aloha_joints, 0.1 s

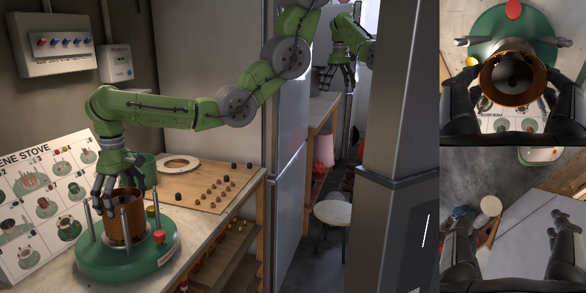R joints 14 -21 89 50 107 162 3, 466 -295 319, 0 0 -100, 0 100 0, 126, tips 18 -74 147, 18 74 147, -18 74 147, -18 -74 147. L joints 78 16 21 64 135 127 6, 185 673 149, 0 0 -100, -62 78 0, 94, tips 19 55 147, 18 -54 147, -18 -54 147, -18 55 147. Torso joints 842. Base. Camera -591 726 542, 87 -37 -33, -41 -91 -4
[1.356, 0.288, 0.371, 1.114, 2.357, 2.214, 0.102, 0.74, 0.019, 0.055, 0.147, 0.018, -0.054, 0.147, -0.018, -0.054, 0.147, -0.018, 0.055, 0.147, 0.251, -0.363, 1.550, 0.865, 1.876, 2.829, 0.055, 1.00, 0.018, -0.074, 0.147, 0.018, 0.074, 0.147, -0.018, 0.074, 0.147, -0.018, -0.074, 0.147, 0.842, 0.000, 0.000, 0.000]

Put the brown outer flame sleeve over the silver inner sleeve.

[1.356, 0.293, 0.355, 1.109, 2.373, 2.188, 0.118, 0.63, 0.018, 0.042, 0.148, 0.020, -0.028, 0.146, -0.016, -0.028, 0.146, -0.016, 0.027, 0.146, 0.250, -0.363, 1.550, 0.865, 1.876, 2.829, 0.055, 1.00, 0.018, -0.074, 0.147, 0.018, 0.074, 0.147, -0.018, 0.074, 0.147, -0.018, -0.074, 0.147, 0.842, 0.000, 0.000, 0.000]
